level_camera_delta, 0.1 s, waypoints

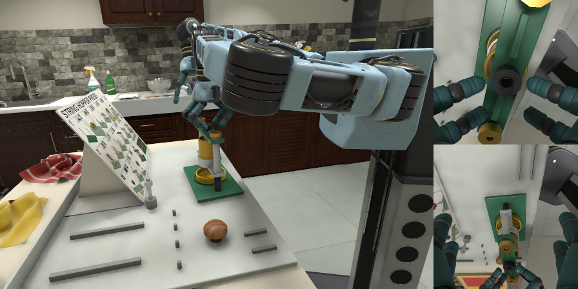R -78 136 853, 5 97 -25, 98 0 21, 112, tips 18 -66 131, 19 66 131, -19 66 131, -19 -66 131. L -26 196 669, 0 100 0, 85 0 52, 37, tips 19 27 111, 19 -27 111, -19 -27 111, -19 27 111. Base. Camera 377, -1 34 94, 100 4 0

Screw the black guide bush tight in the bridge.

R500500500500500500499t500500500i500500500m500500500r500500500 L506500506500449500499t500500500i500500500m500499500r500501500 B500500500
